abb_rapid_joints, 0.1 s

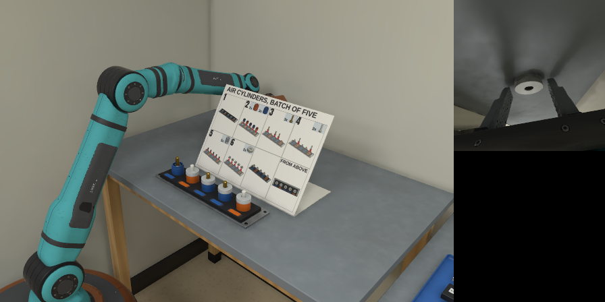R joints -22 25 80 -36 76 98, 889 200 20, 23 -53 -82, 91 41 0, 56. Base. Camera 161 -1068 664, 36 83 -43, 92 -39 1
MoveAbsJ [-22.2,25.2,80.2,-36.4,76.3,97.9], vmax, fine, tool0;
g_MoveTo 56.0;
Set_base [0.0,0.0,0.0];

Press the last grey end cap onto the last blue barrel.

MoveAbsJ [-22.2,25.2,80.1,-36.4,76.4,97.8], vmax, fine, tool0;
g_MoveTo 32.0;
Set_base [-0.1,0.1,0.0];
